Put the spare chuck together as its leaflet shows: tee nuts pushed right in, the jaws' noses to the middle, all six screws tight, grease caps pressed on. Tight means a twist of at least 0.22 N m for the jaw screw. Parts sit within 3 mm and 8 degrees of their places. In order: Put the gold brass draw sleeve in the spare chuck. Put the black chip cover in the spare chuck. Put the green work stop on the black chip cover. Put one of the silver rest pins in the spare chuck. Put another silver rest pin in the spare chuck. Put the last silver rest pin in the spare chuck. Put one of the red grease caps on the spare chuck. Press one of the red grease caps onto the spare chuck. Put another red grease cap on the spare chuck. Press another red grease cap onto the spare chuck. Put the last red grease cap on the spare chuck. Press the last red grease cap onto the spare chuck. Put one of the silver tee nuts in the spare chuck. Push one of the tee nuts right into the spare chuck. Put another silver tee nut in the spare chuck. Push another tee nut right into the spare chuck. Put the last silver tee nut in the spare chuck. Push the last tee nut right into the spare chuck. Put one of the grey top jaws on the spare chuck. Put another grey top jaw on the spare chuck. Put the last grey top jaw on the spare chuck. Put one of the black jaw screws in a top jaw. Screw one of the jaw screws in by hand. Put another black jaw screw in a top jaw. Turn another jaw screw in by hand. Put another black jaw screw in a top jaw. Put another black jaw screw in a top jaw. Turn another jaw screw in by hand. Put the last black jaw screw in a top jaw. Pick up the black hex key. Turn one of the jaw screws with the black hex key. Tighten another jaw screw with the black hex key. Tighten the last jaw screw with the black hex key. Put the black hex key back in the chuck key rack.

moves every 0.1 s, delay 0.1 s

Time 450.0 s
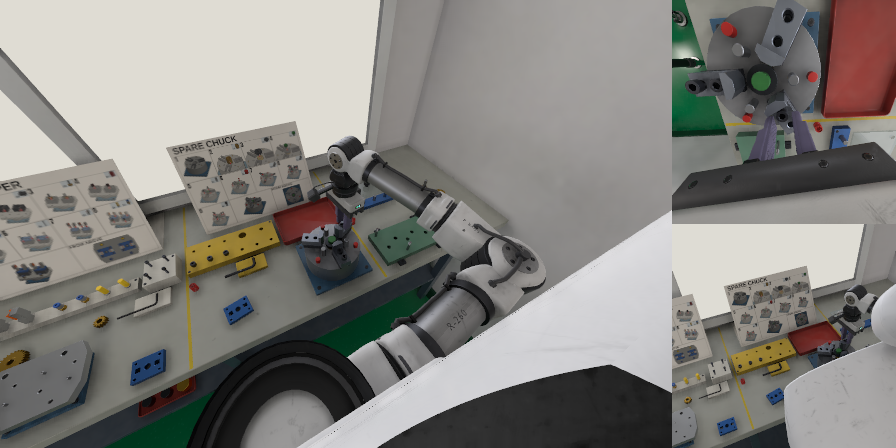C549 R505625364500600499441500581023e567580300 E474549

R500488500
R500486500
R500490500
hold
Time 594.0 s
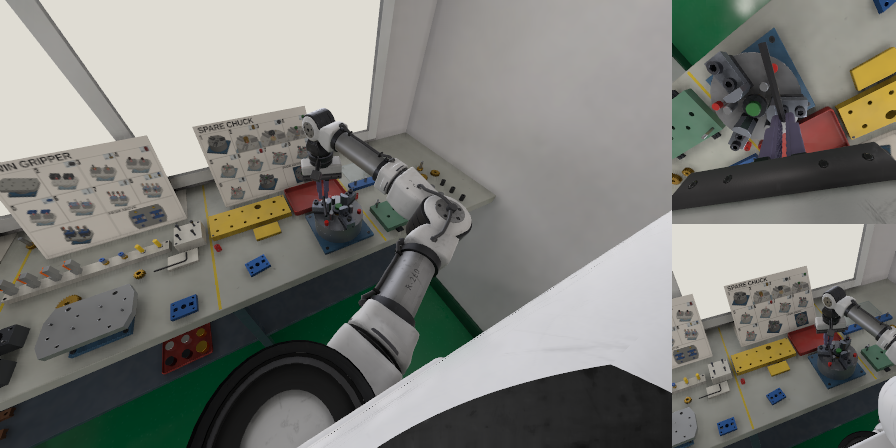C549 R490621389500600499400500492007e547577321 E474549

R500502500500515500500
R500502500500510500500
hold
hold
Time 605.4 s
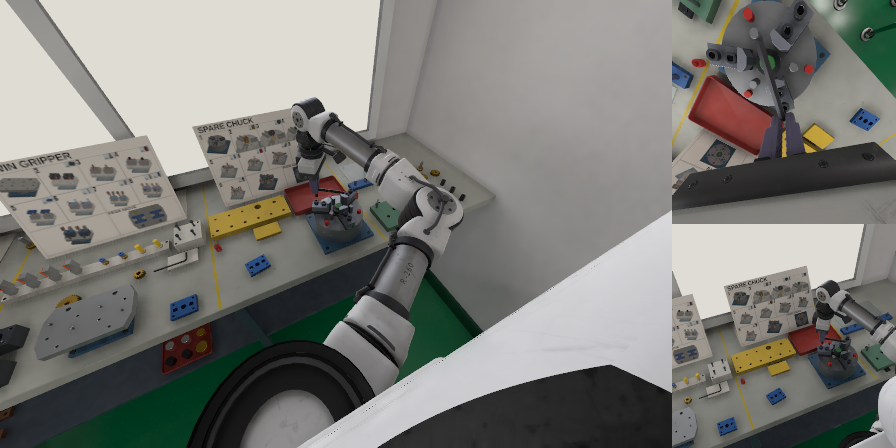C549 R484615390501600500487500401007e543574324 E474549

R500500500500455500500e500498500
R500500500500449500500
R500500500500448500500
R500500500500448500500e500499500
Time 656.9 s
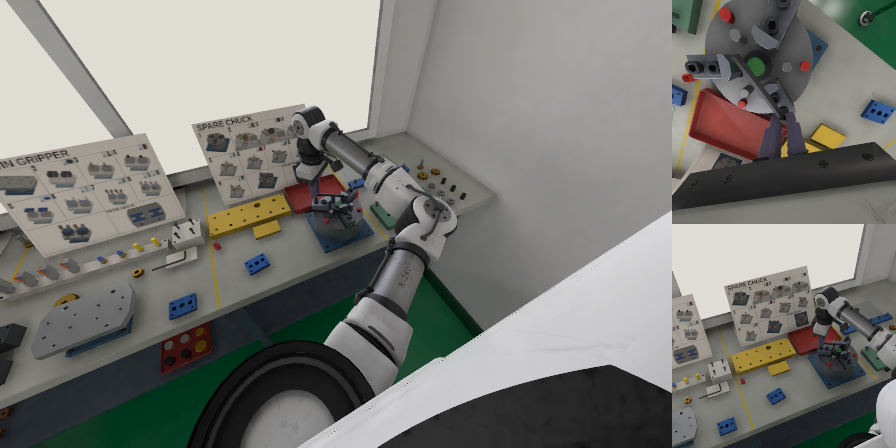C549 R484621390500600499460499408009e542580324 E474549

R501502501501506499500
hold
R501502500
hold
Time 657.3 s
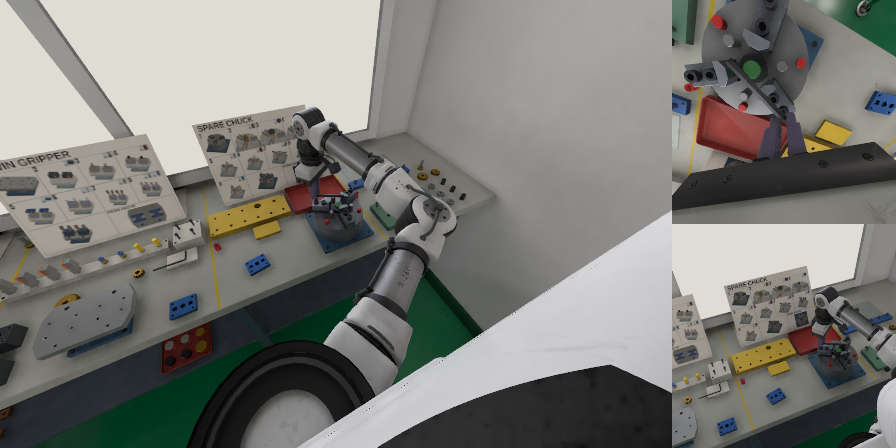C549 R484621390501600499454500411009e542580324 E474549

hold
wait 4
R501502500500495500500
R501502500500488500500
R501502501501483500500
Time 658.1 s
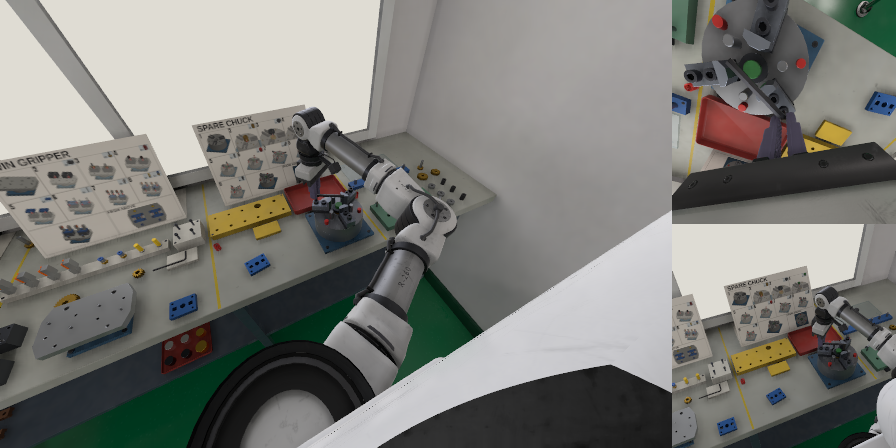C549 R484621390500600499459499409009e542580324 E474549

R502502501501481500500
R502502501501481499500
R502502502501482499500
R502501502501486499500
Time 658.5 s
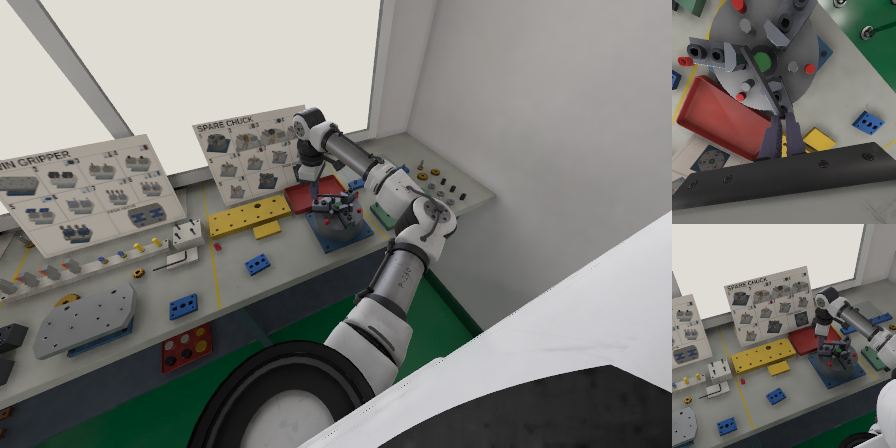C549 R484621390500600500484500401007e542581324 E474549

R502501501500491500500
R502501501500495499500
hold
hold
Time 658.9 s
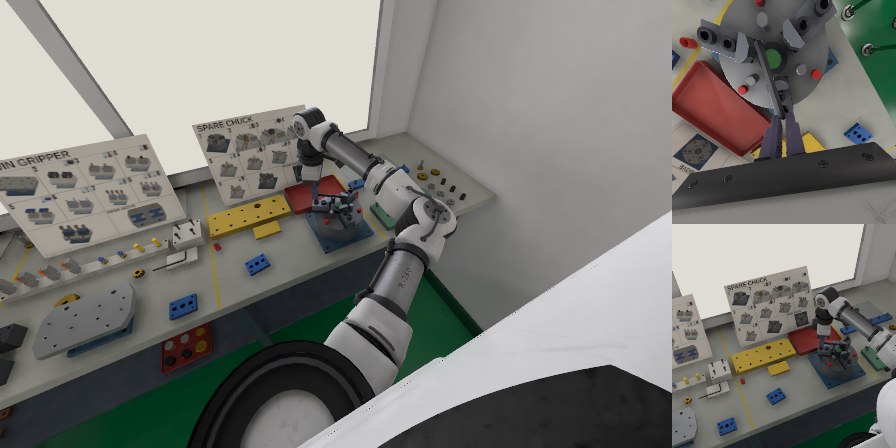C549 R484621390500600500496500400007e542581324 E474549

R502502501
R502503501
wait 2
R502503501500497500500
R501503501500494500500
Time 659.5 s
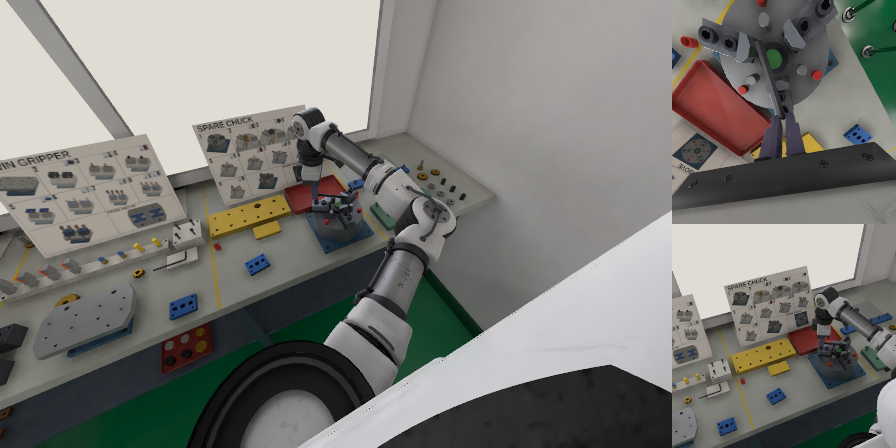C549 R484621390500600500497500400007e542581324 E474549

R501503501500493499500
R501503501500493499500
hold
hold
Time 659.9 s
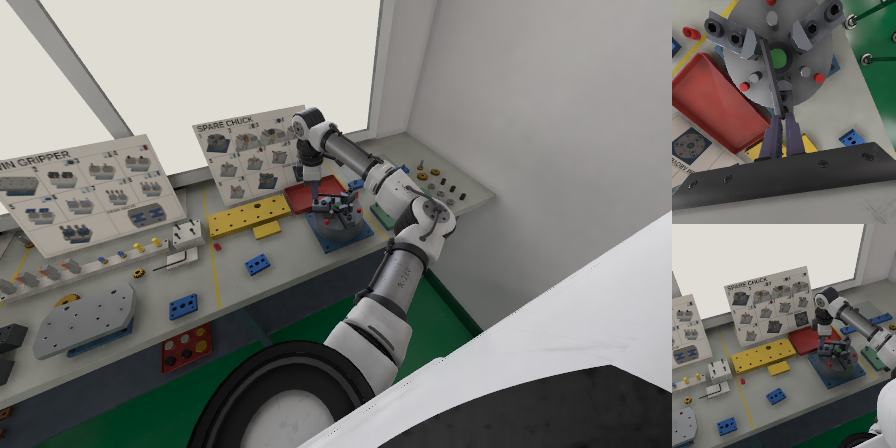C549 R484621390501600500505500400007e542581324 E474549

hold
R501503501501501497500
R500503501501503495500
R500503500500503494500
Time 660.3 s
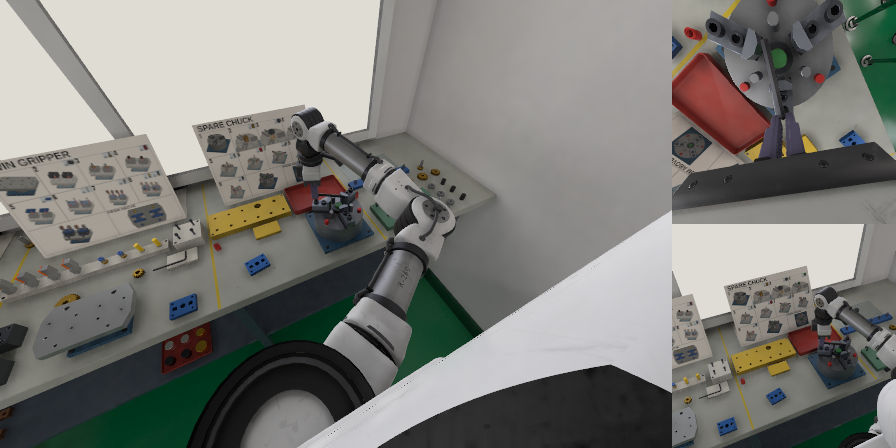C549 R484621390504600501503500400007e541580325 E474549

R500502500500501494500
R501502500500500495500
R501502500500500496500
hold
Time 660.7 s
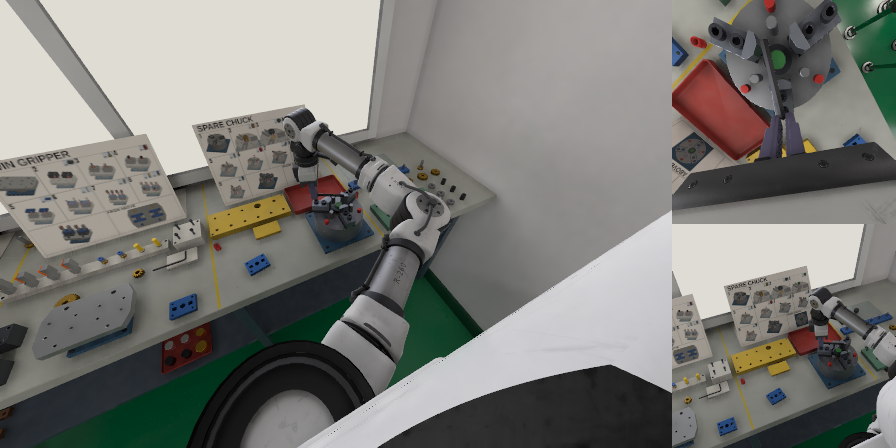C549 R484621390510599500502500400007e539579326 E474549

hold
hold
R501501500500500500514
R501500501500500500506
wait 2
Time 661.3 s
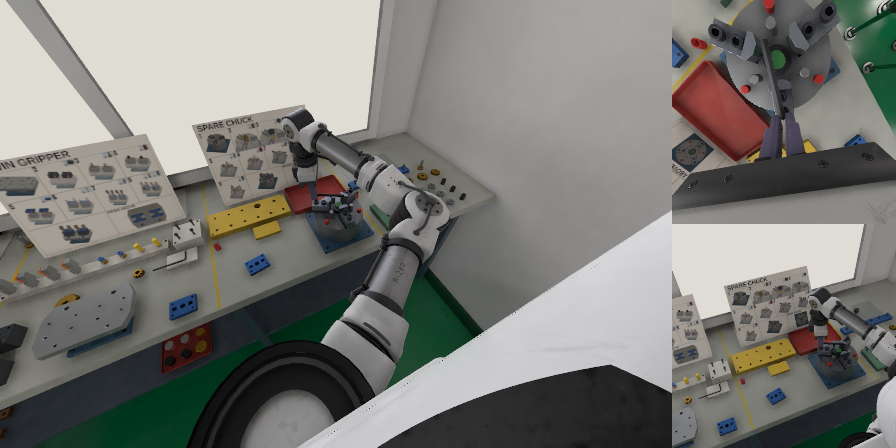C549 R484621390510599500502500400007e539579326 E474549

hold
hold
hold
hold
hold
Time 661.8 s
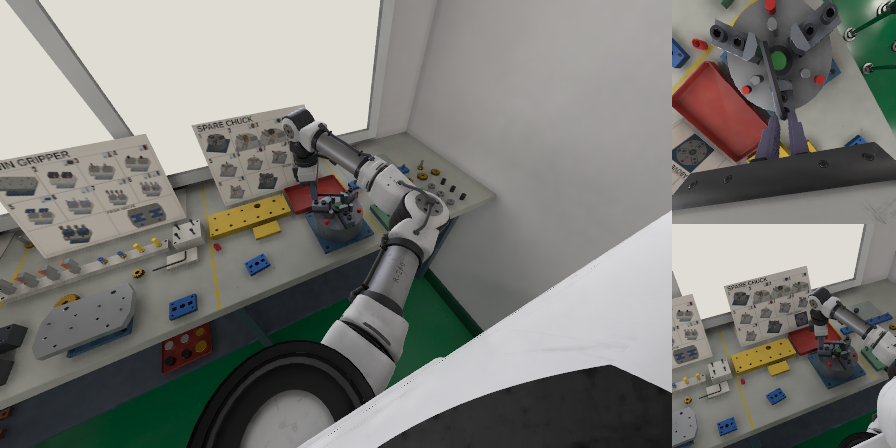C549 R484621390511599500502500400013e539579326 E474549

hold
R501501499500500503500
R502501499500500507500
R502501500500500509500
R502501500500500509500
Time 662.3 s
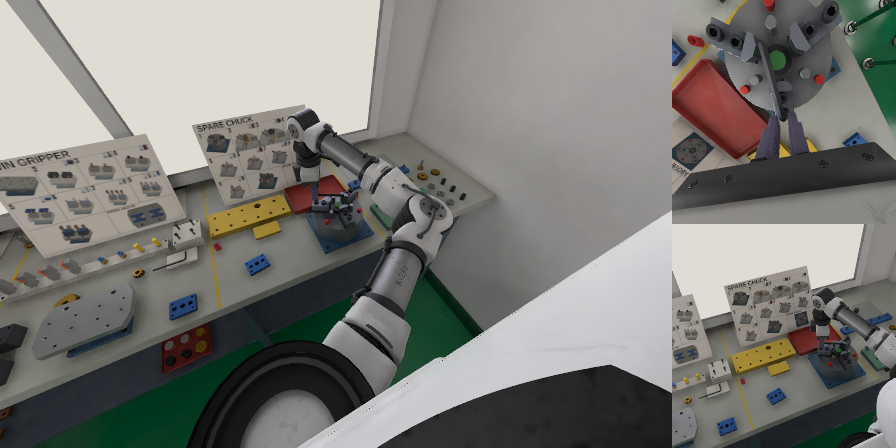C549 R484621390503600501502500400013e542581324 E474549

R501501500500500508500
R501500500500500506500
hold
hold
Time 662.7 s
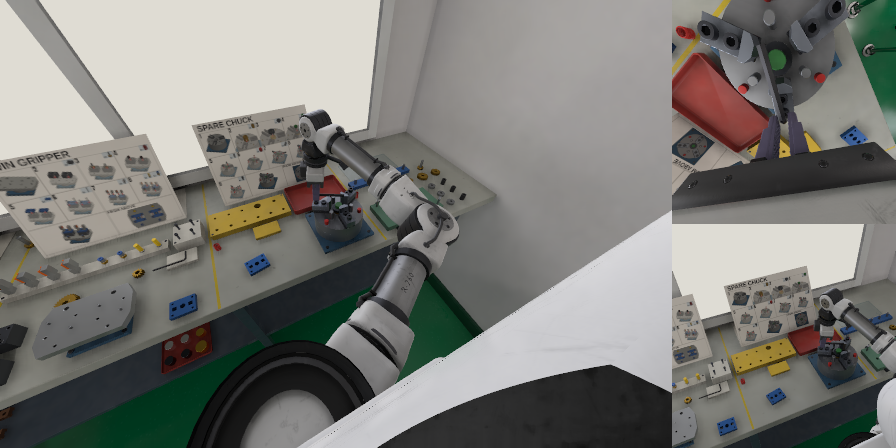C549 R485622390494600501502501400013e544584322 E474549

hold
R499500499500500500503
R498500499500500500487
hold
hold
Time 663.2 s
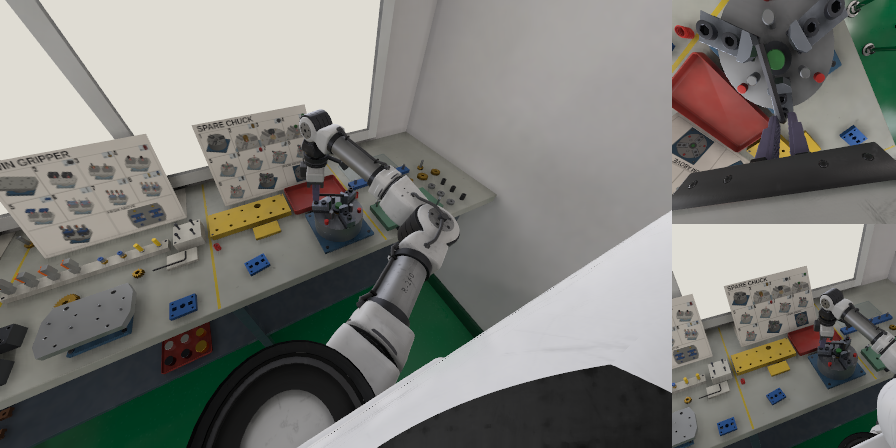C549 R484622390494600501502501400015e544584322 E474549

hold
hold
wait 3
R500500500500501498500
R500500500500502496500
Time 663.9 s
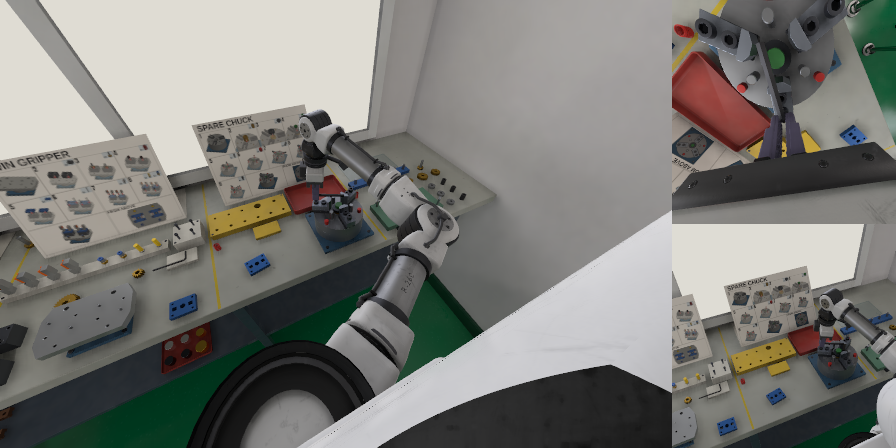C549 R484622390494600501501501400007e544584323 E474549

R500500500500503496500
R500500500500504496500
hold
hold
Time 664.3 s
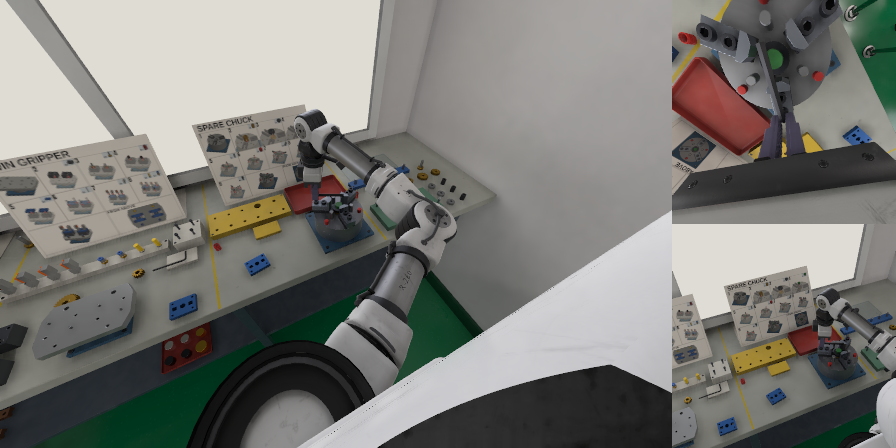C549 R484622390500600501497501400007e543583324 E474549

hold
R501500500499507500500
R501500500499514499500
R500500500500517499500
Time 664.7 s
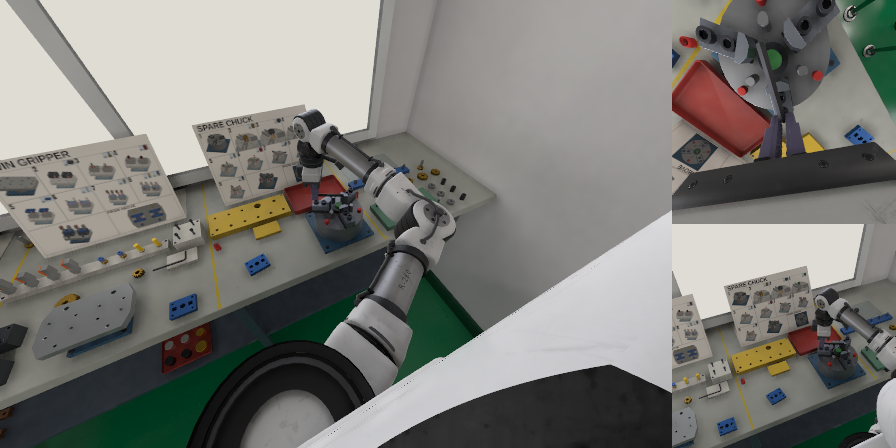C549 R484622390500600500491500400008e542583324 E474549

R500500500501517500500
R500500500501515500500
R501500500500512500500
R501500500500507500500
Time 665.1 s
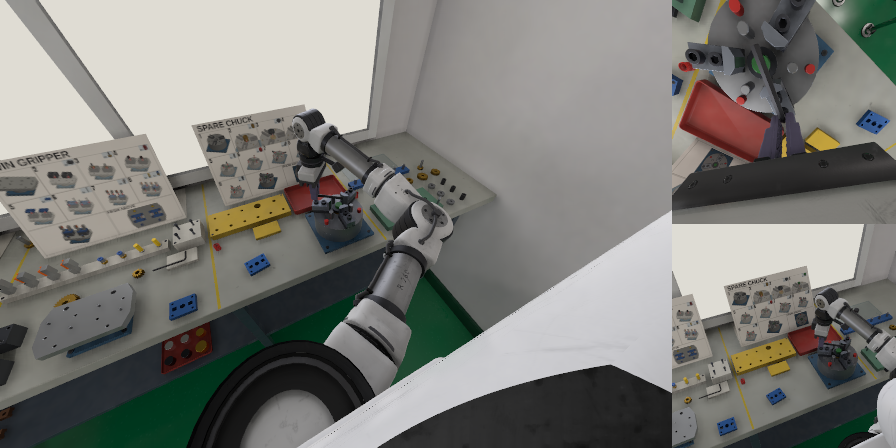C549 R484622390501600500471500404008e542584324 E474549

hold
R500500499501502500500
hold
hold
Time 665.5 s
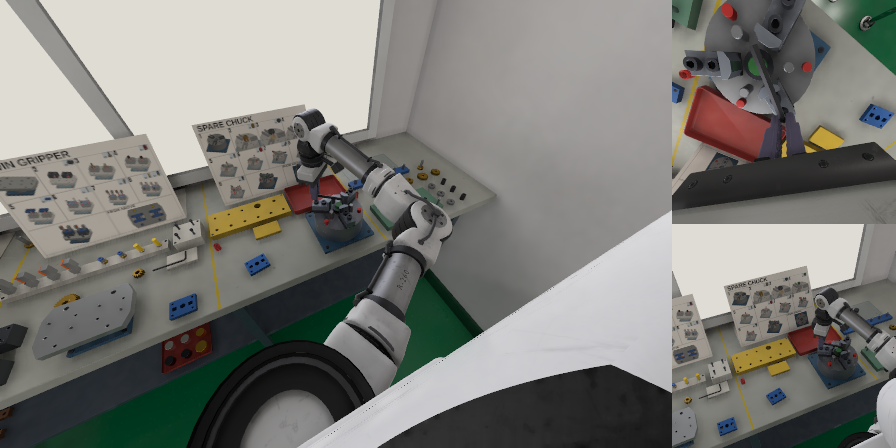C549 R484622390501600499467500406008e542584324 E474549

R501500500500497500500
R501500500500493500500
R500500500501491500500
R500500500501491500500
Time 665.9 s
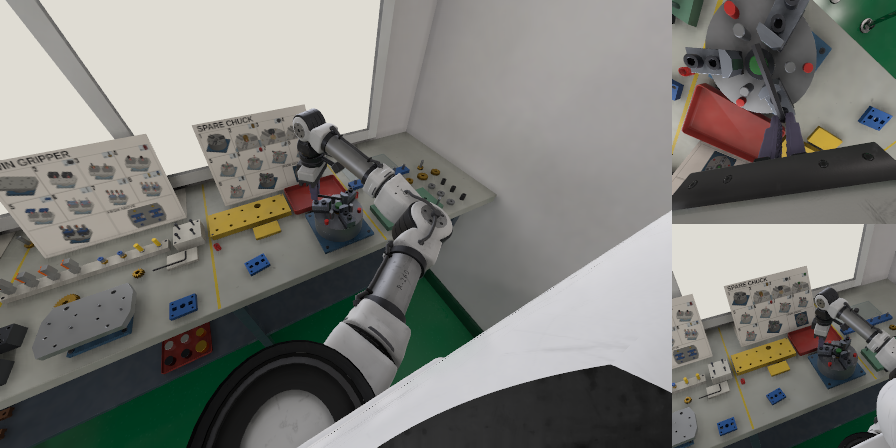C549 R484622390500600500473500404008e542584324 E474549

hold
hold
hold
R500498500
R500495500
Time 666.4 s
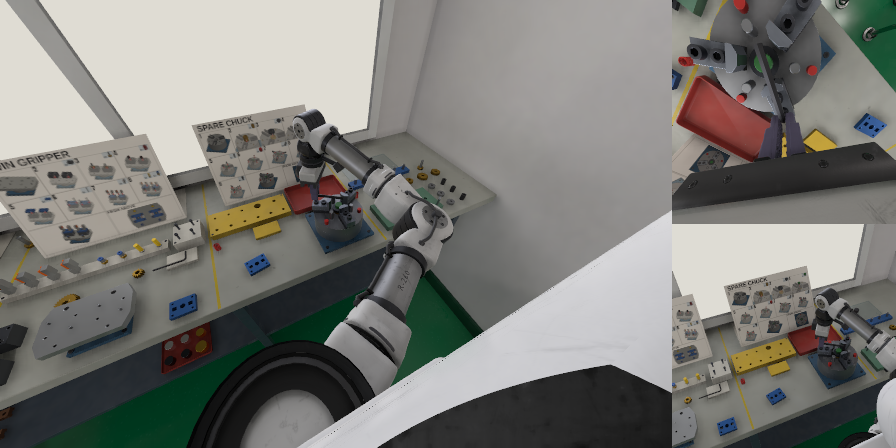C549 R484622390500600500479500402007e542584324 E474549

R500493500
R500491500
R500489499
R500488499
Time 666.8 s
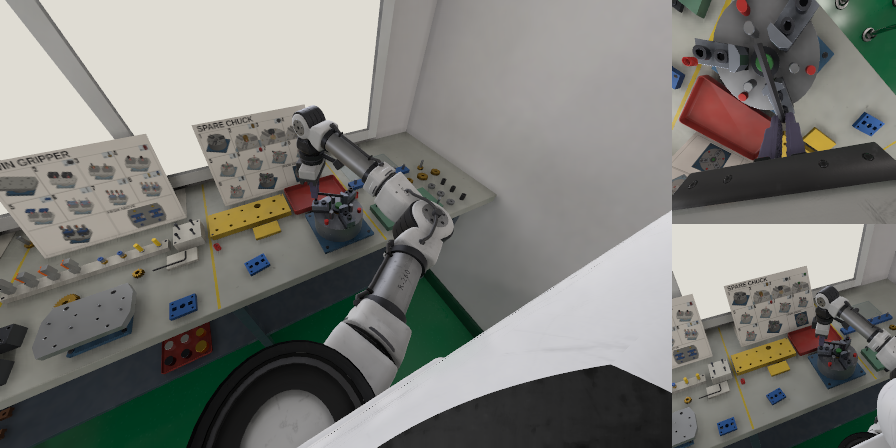C549 R484618390500600500479500402007e542582324 E474549

R500492500
hold
R500499500
hold
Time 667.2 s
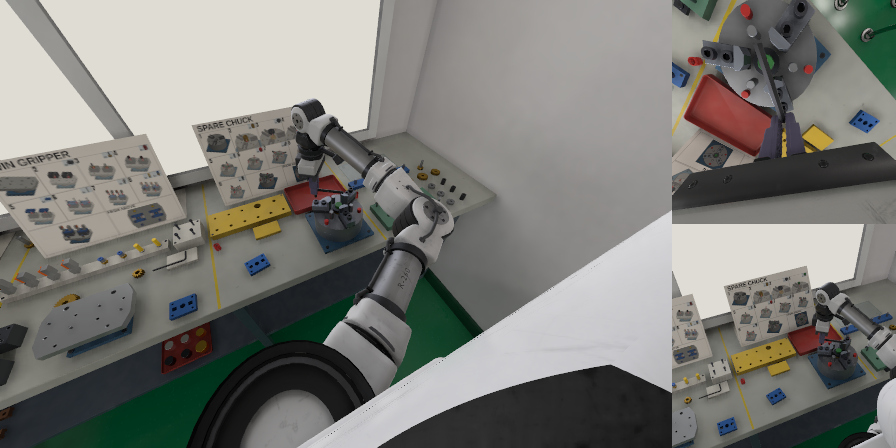C549 R484616390500600500479500402007e541581325 E474549

R500499500500498500500
R500498500500492500500
R500497500500485500500
R501498500500481500500
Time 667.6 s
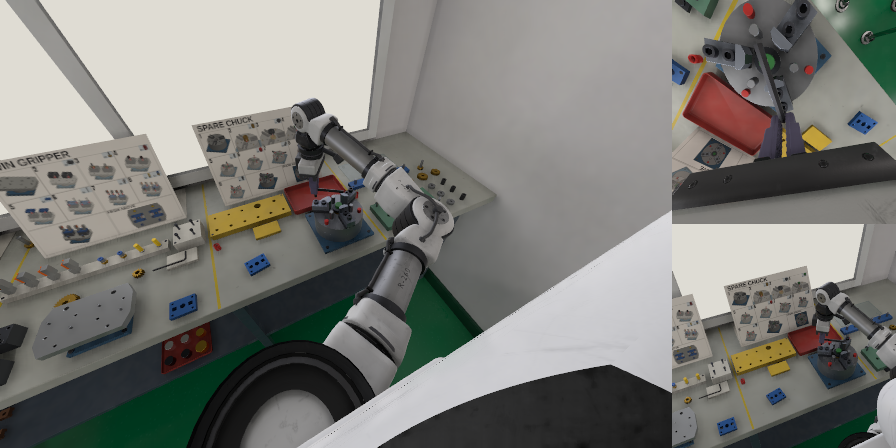C549 R484615390500600500487500401007e541581325 E474549

R501499501500480500500
R502500501500481500500
R501500501500481500500
R502500500500481500500
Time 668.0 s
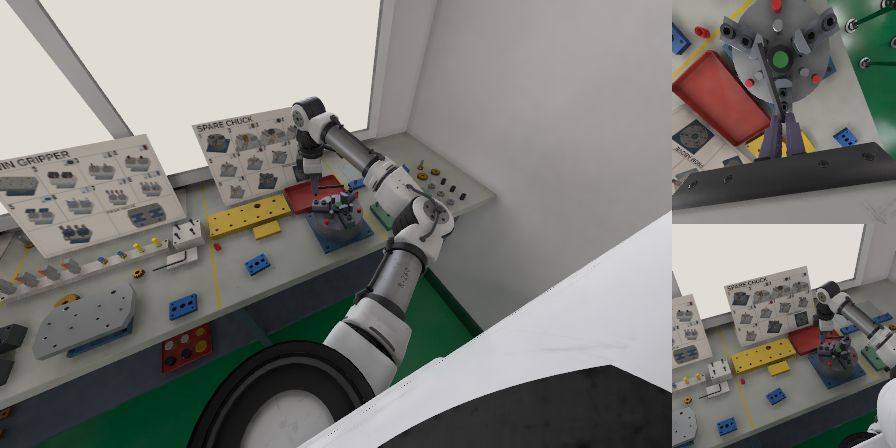C549 R485615390500600501519500402007e541581325 E474549

R502500500500480499500
R502500501500480499500
R502500501500481500500
R503500501500481500500
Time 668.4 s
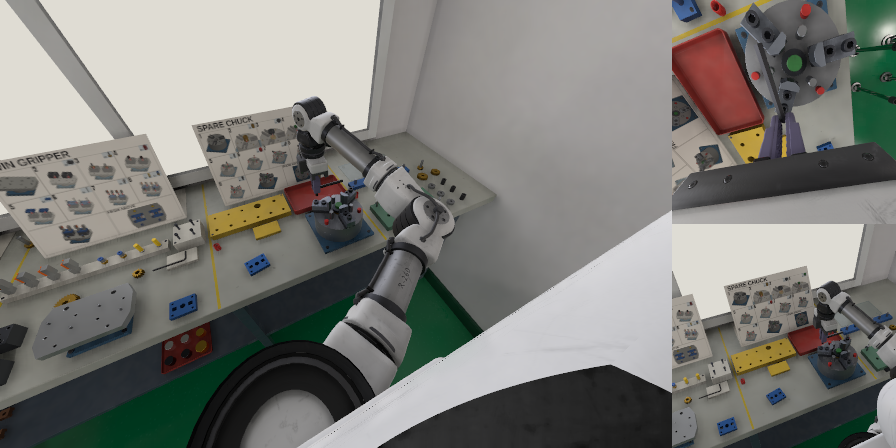C549 R485615390501600501543500410007e542581325 E474549

R503499501500481500500
R503499501500481500500
R503500501500481500500
R503501501500481500500
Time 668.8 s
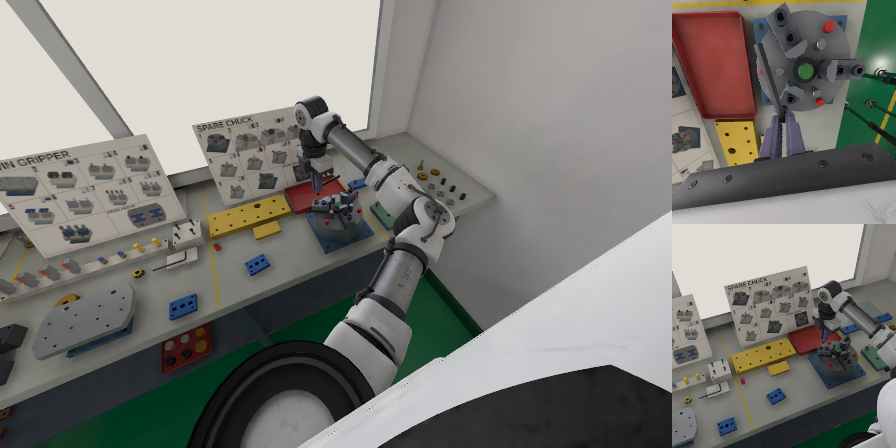C549 R487614391500600501566500425007e542581324 E474549

R504500501500480500500
R504500501500480500500
R504500501500481500500
R503500501500481500500
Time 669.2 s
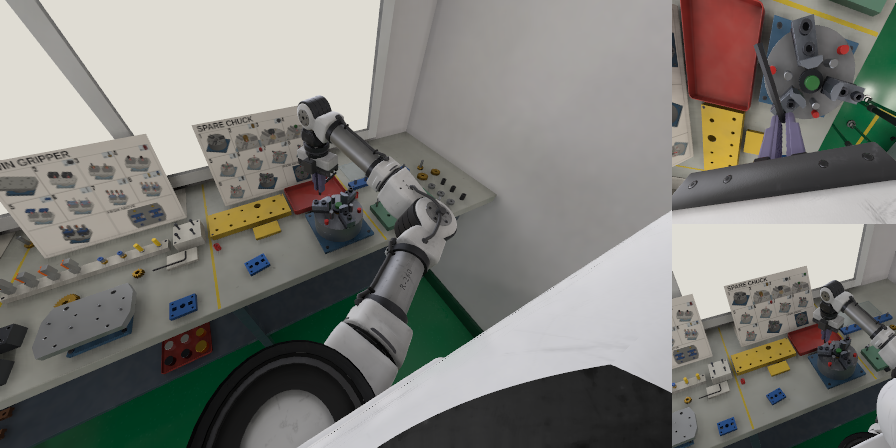C549 R488615392500600501585500447007e543581324 E474549

R503500502500481500500
R504500502500481500500
R505500501500481500500
R505499501500481500500
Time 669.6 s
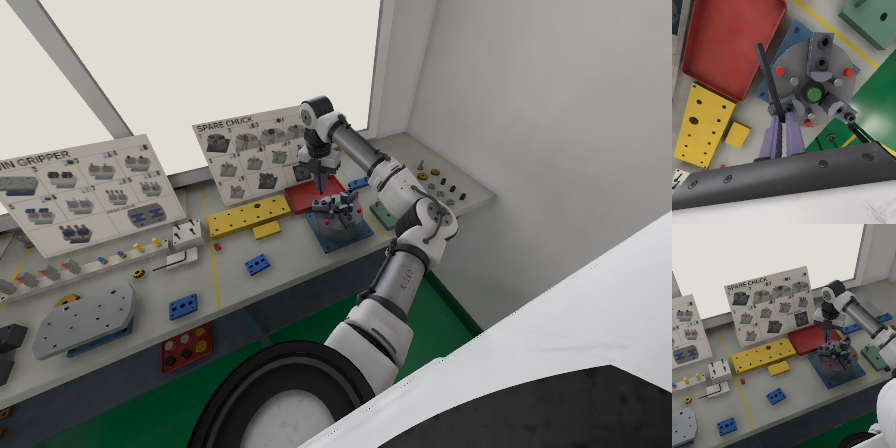C549 R489615392500600501596501473007e543581323 E474549

R505500502500481500500
R505500502500480499500
R505500502500480499500
R504500502500481500500
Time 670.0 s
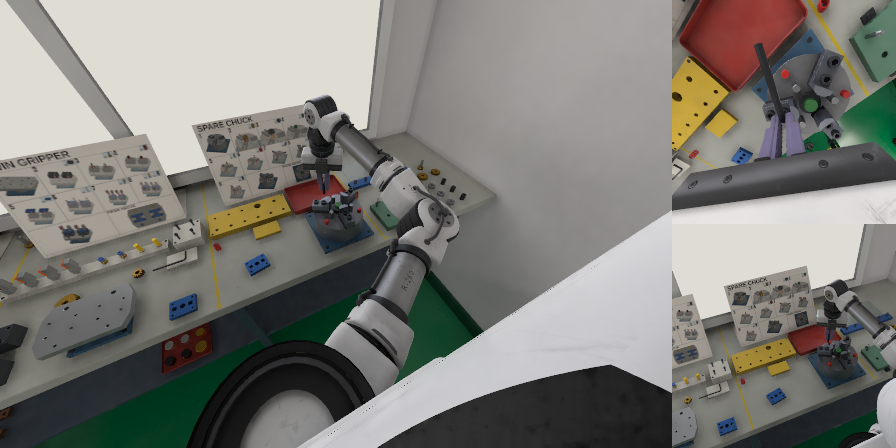C549 R491615393500600501600500502007e543581323 E474549

R505500502500481500500
R505500502500481500500
R505500502500481500500
R505500502500481500500
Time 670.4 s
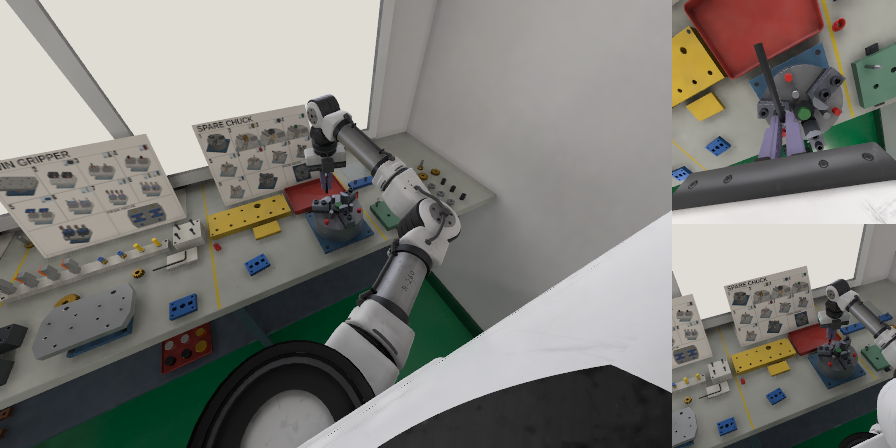C549 R493615394500600500596500529007e544581323 E474549

R505500502500480500500
R505500501500480500500
R505500501500481500500
R505500502500481500500
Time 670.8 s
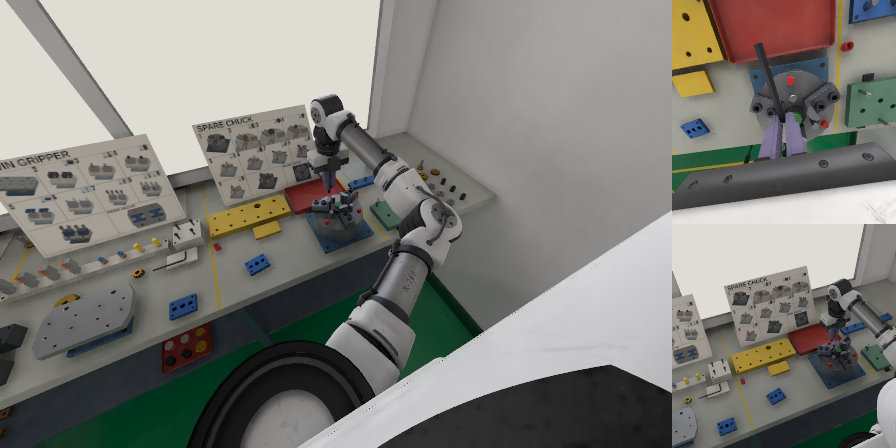C549 R495615394500600500583500555007e545581322 E474549

R505500502500481500500
R505500502500481500500
R506500502500481500500
R506500502500480500500
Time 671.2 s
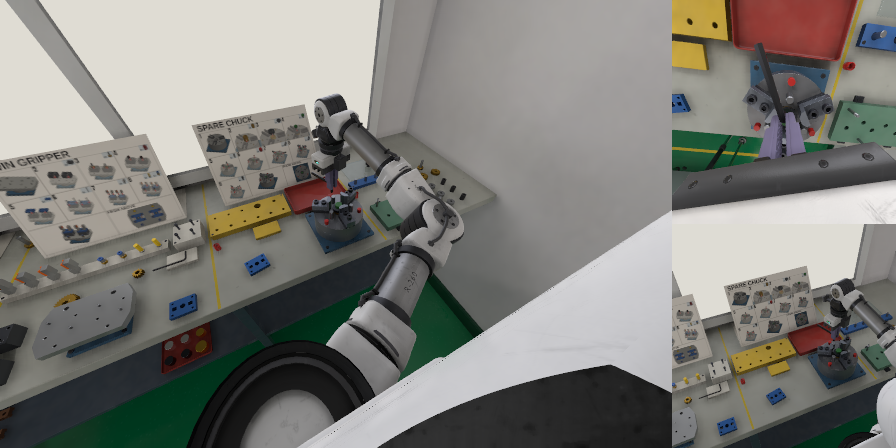C549 R497615395499600500565500576007e545581322 E474549

R505499502500480500500
R505499502500481500500
R505500502500481500500
R505500501501481500500
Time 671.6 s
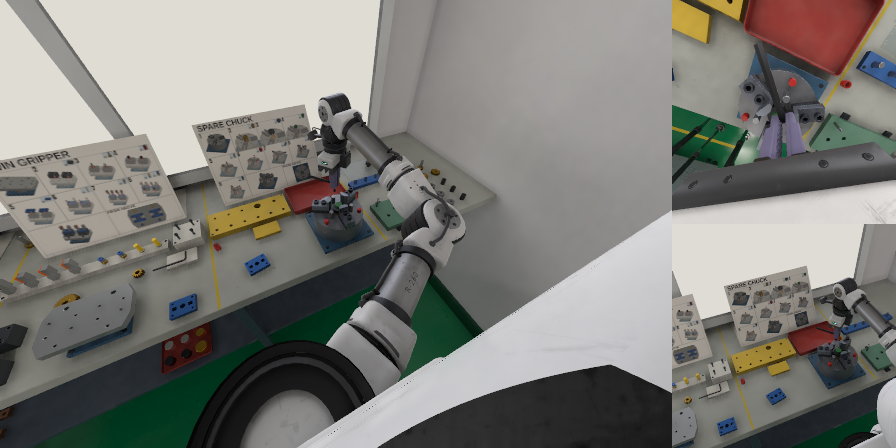C549 R499614396499600500540501591007e545581322 E474549

R505500501501481500500
R505500502500481500500
R505500502500481500500
R504500502500480500500
